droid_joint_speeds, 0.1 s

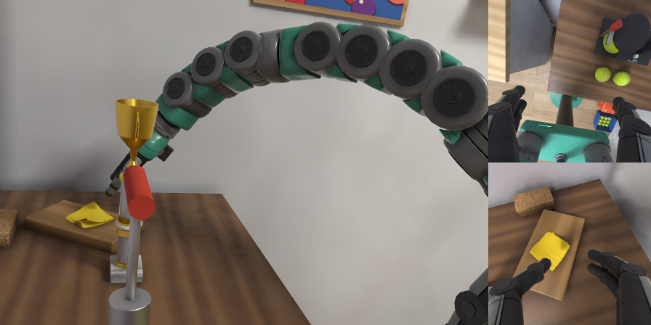R joints 39 18 7 12 13 17 48, 676 -776 93, 53 -16 -84, -28 -96 0, 54, tips 0 -37 145, 12 35 146, -12 34 146. L joints -15 6 -2 17 4 32 115, 531 58 289, 0 0 -100, 14 -99 0, 126, tips 0 75 145, 12 -74 147, -12 -74 147. Camera 742 143 426, -33 -90 -27, -94 31 13

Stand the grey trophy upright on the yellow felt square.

[-0.03, -0.07, 0.05, 0.10, 0.04, -0.09, -0.11, 0.57, 0.000, 0.000, 0.000, 0.000, 0.000, 0.000, 0.000, 0.000, 0.000, 0.00, 0.00, 0.00, 0.00, 0.00, 0.00, 0.00, 0.00, 0.000, 0.000, 0.000, 0.000, 0.000, 0.000, 0.000, 0.000, 0.000]
